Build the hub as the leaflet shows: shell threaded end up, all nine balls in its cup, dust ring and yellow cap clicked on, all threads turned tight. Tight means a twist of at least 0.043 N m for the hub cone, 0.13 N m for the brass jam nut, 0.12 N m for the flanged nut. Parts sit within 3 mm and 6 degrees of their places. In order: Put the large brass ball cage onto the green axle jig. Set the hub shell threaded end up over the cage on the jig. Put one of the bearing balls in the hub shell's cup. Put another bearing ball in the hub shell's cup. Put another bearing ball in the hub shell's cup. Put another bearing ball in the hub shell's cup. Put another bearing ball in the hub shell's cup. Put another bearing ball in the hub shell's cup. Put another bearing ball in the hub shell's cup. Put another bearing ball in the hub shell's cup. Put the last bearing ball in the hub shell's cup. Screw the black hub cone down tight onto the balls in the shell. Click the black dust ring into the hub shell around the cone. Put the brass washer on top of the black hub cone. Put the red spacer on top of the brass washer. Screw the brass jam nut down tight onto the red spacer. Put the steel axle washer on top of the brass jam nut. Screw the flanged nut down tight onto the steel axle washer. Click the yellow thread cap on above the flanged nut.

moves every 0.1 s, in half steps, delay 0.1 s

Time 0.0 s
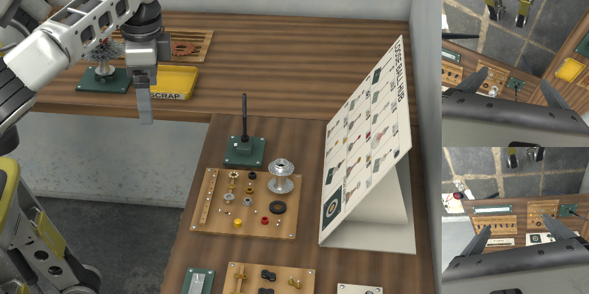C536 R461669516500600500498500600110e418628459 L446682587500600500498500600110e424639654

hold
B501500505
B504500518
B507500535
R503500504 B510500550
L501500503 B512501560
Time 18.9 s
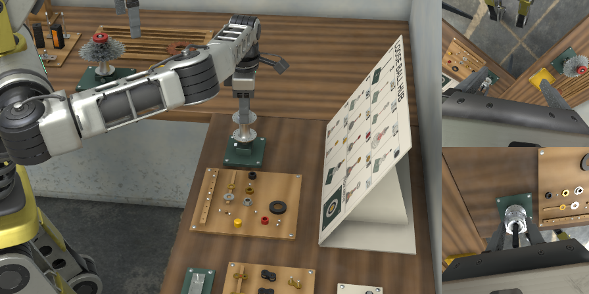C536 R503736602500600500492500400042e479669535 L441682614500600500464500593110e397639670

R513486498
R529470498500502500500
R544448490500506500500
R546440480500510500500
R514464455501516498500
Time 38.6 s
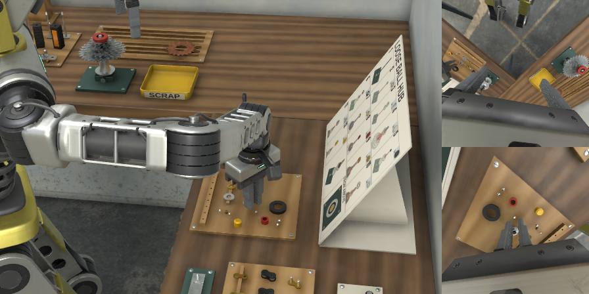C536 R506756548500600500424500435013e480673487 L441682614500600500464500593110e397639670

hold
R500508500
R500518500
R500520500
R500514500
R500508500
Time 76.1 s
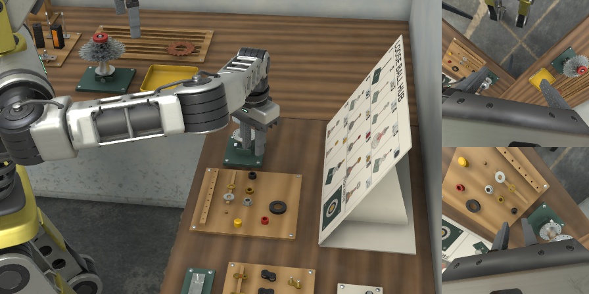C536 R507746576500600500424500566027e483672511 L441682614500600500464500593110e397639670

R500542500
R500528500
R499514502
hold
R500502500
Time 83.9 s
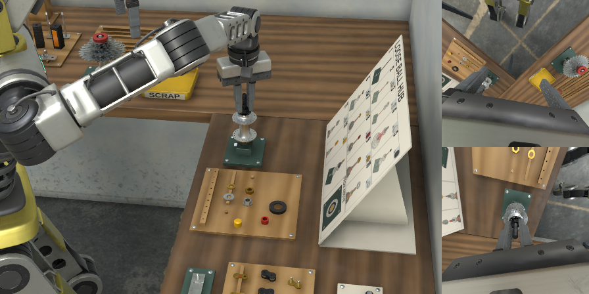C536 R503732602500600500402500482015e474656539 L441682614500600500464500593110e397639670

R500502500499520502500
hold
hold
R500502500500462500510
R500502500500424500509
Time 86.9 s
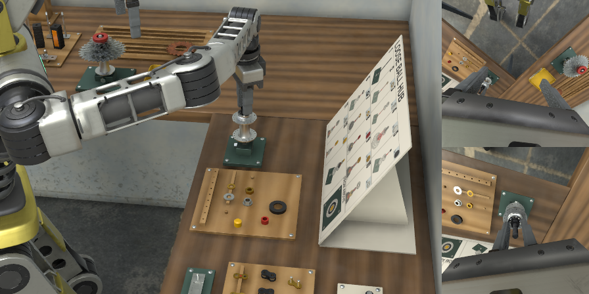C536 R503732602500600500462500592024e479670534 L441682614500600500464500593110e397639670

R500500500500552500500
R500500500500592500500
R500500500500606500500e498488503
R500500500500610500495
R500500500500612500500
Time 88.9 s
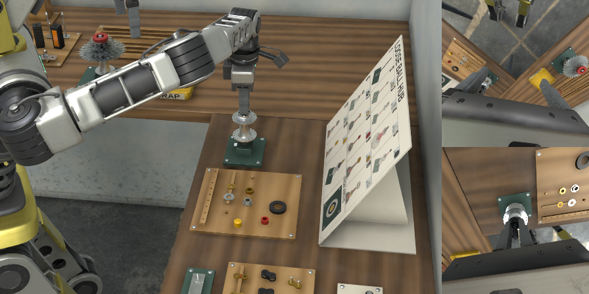C536 R503732602500600500469500405015e476661537 L441682614500600500464500593110e397639670

R500500500500612500500
R500500500498610499500
R500500500498608499500
R500500500500602500500
R500500500500588500500
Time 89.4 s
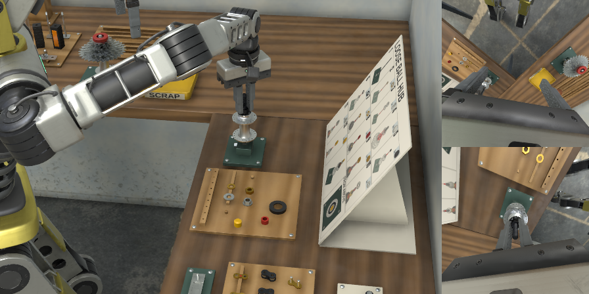C536 R503732602500600500403500476015e475657539 L441682614500600500464500593110e397639670

R500500500500552500500
hold
R500500500500502500500
hold
R500500500500494500510
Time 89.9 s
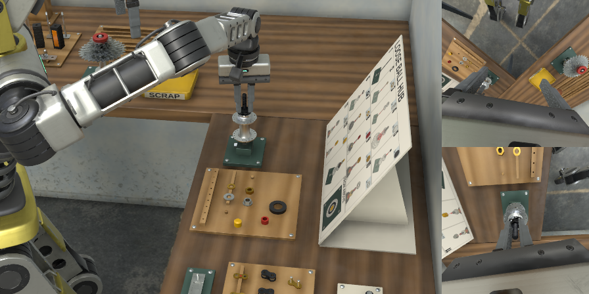C536 R503732602500600500400500499015e474657539 L441682614500600500464500593110e397639670

R500500500500464500509
R500500500500430500500
R500500500500406500500
R501500498500394500500
R500500500500390500500e505508496
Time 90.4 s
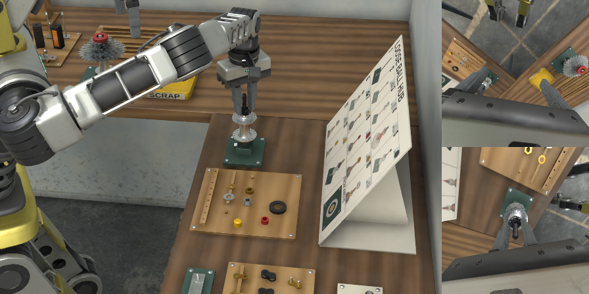C536 R503732602500600500422500437024e476659537 L441682614500600500464500593110e397639670

R500500500500390500500
R500500500500390500500
R500500500500388500500
R500500500500388500500
R500500500500390500500
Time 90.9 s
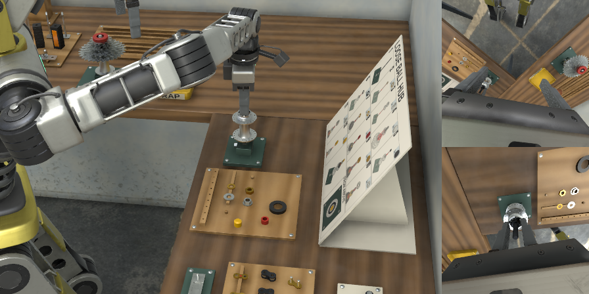C536 R503732602500600500504500400024e477662537 L441682614500600500464500593110e397639670

R500500500500390500500
R500500500500388500500
R500500500500388500500
R500500500500390500500
R500500500500390500500e501504498
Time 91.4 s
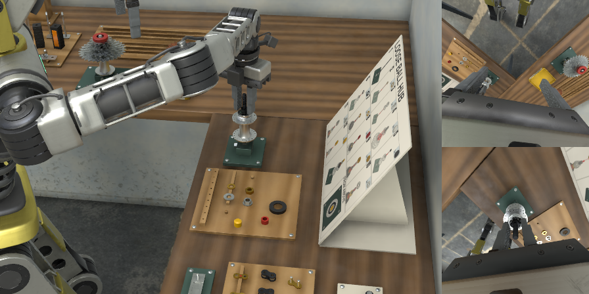C536 R503732602500600500593500463024e478666535 L441682614500600500464500593110e397639670

R500500500500388500500
R502500501500388500500
R500500500500388500500
R500500500500390500500
R500500500500390500500
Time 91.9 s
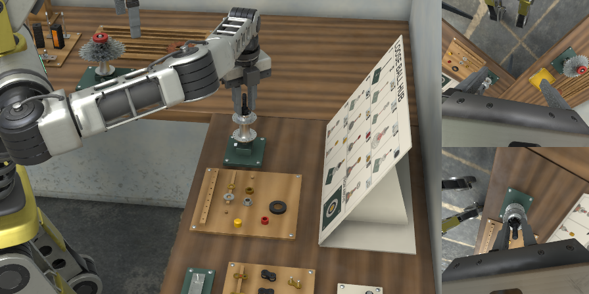C536 R503732602500600500579500561024e479668535 L441682614500600500464500593110e397639670

R500500500500388500500
R500500500500388500500
R500500500500390500500
R500500500500390500500
R500502500500398500500e501502503
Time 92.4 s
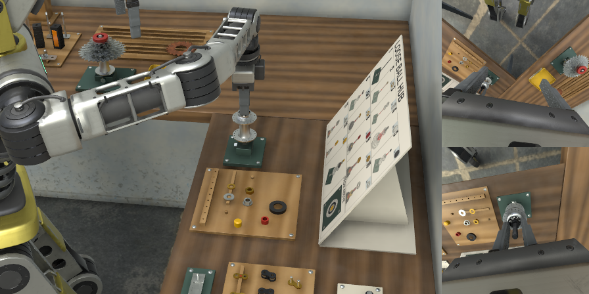C536 R503732602500600500497500600024e479670534 L441682614500600500464500593110e397639670

R500502500500420500487
R500500500500486500500
R500500500500552500500
R500500500500592500500
R500500500500606500495
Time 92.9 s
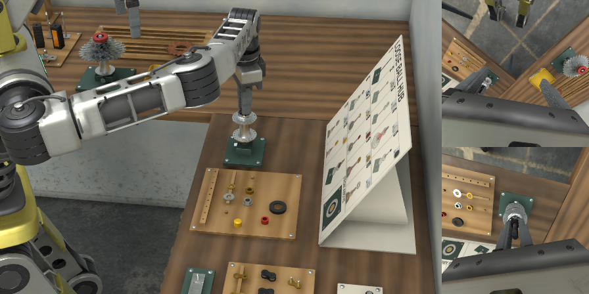C536 R503732602500600500492500600015e479670534 L441682614500600500464500593110e397639670

R500500500499610502500
R500500500500610500500
R500500500500610500500e497486501
R500500500500612500500
R500500500500612500500
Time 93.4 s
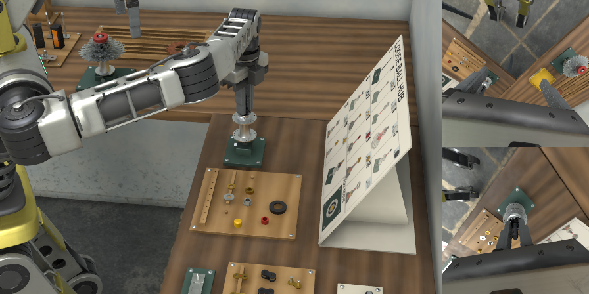C536 R503732602500600500575500566015e479668535 L441682614500600500464500593110e397639670

R500500500500612500500
R500500500500612500500
R502500501498610499500
R502500501500610500500
R502500501500612500500
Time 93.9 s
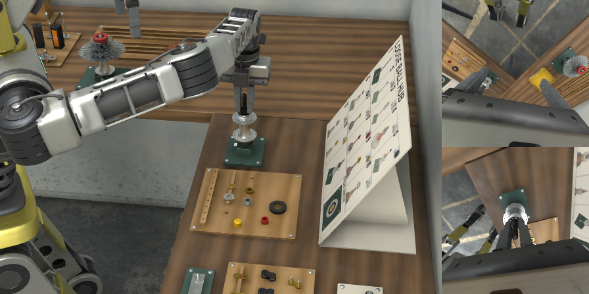C536 R503732602500600500595500469015e478666535 L441682614500600500464500593110e397639670

R502500501500612500500e495486504
R502500501498612499500
R502500501498612499500
R502500501501610498500
R502500501501610498500
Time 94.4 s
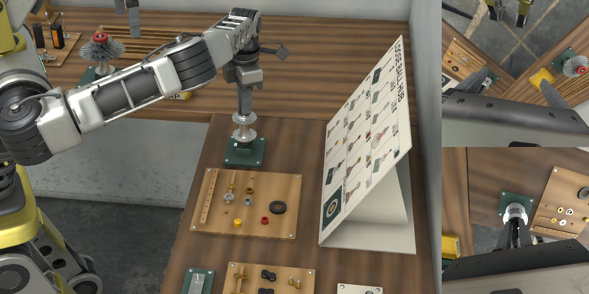C536 R503732602500600500510500401015e477662536 L441682614500600500464500593110e397639670

R502500501500612500500
R502500501498612499500
R502500501498612499500e491484509
R503500499500610500500
R501500498500608500500
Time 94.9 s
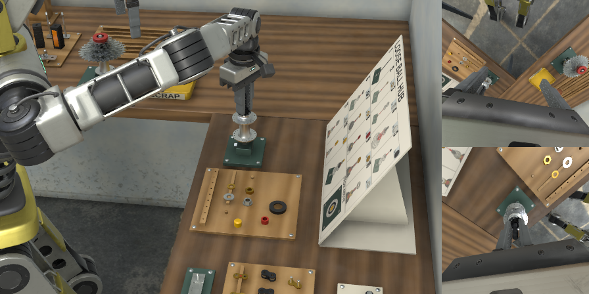C536 R503732602500600500426500433015e476660538 L441682614500600500464500593110e397639670

R501500498500602500500
R500500500500586500500
R500500500498550499500
R500500500500518500500
hold
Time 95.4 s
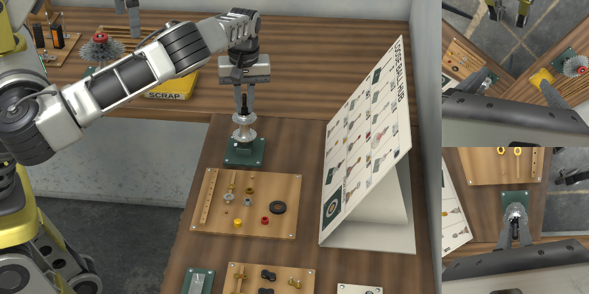C536 R503732602500600500400500498015e474657539 L441682614500600500464500593110e397639670

hold
R501500498500464500510
R501500498500426500509
R500500500500404500500
R500500500500394500500
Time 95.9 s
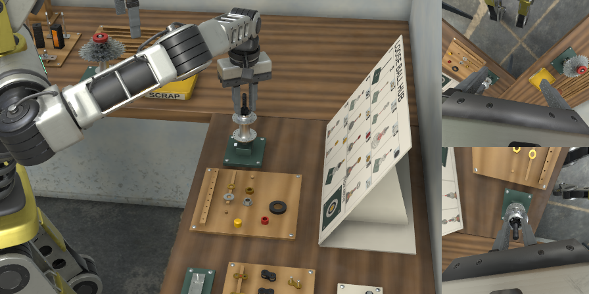C536 R503732602500600500411500455024e475659538 L441682614500600500464500593110e397639670

R500500500500390500500
R500500500500390500500
R500500500500388500500e503506499
R500500500500388500500
R499500502500390500500
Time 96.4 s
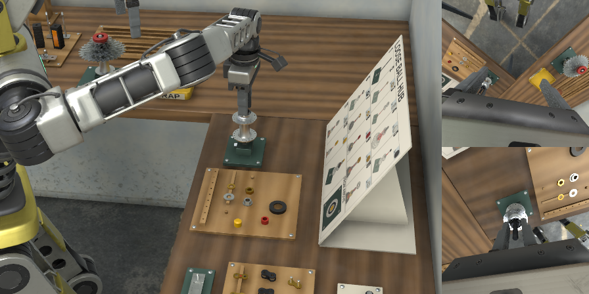C536 R503732602500600500494500400024e477662537 L441682614500600500464500593110e397639670

R500500500500390500500
R500500500500388500500
R500500500500388500500
R500500500500388500500
R500500500500390500500
